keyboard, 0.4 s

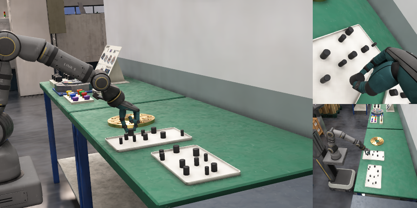R -111 374 1410, 0 100 0, 88 0 48, 9, tips 13 23 104, 13 52 105, 6 37 57. Base. Camera 441, -1 20 98, 100 5 0

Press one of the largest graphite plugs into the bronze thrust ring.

> a9 r12 w84 q5 x9 middle 0 0 -1
